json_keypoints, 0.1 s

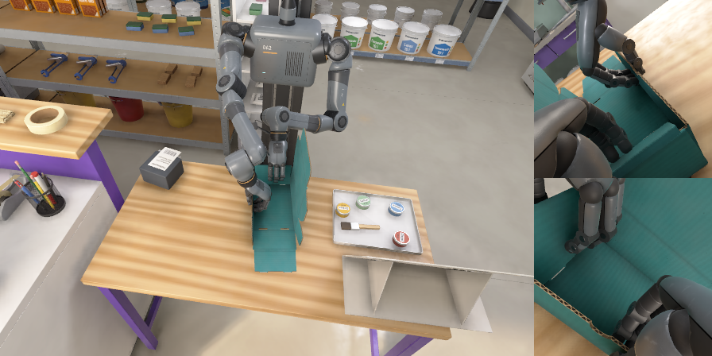R 682 -32 847, 3 -26 -96, -14 95 -26, 2, tips 17 34 123, 24 52 123, 6 52 124, -13 52 121. L 533 16 853, 1 0 -100, -99 -15 -1, 37, tips 16 -20 123, 26 -73 124, 6 -74 124, -15 -72 120. Base. Camera 1391 76 1752, -68 -6 -73, -13 99 3
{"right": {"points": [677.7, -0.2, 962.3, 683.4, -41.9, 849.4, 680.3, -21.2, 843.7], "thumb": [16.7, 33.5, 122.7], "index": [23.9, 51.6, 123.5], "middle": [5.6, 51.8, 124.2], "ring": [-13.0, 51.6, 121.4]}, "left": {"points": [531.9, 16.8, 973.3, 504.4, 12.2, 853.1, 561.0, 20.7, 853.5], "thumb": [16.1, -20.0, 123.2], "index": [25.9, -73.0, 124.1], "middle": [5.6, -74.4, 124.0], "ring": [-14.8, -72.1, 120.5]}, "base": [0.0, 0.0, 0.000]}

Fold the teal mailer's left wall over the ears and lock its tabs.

{"right": {"points": [678.0, 0.0, 961.1, 683.4, -41.1, 848.0, 680.6, -22.0, 842.7], "thumb": [17.8, 35.8, 122.8], "index": [23.9, 51.7, 124.5], "middle": [5.6, 50.8, 124.3], "ring": [-13.1, 50.4, 120.6]}, "left": {"points": [538.1, 18.1, 970.0, 511.7, 13.5, 851.2, 552.2, 19.2, 849.1], "thumb": [17.1, -30.0, 122.2], "index": [25.9, -68.0, 124.1], "middle": [5.6, -68.9, 123.5], "ring": [-15.0, -70.8, 120.3]}}
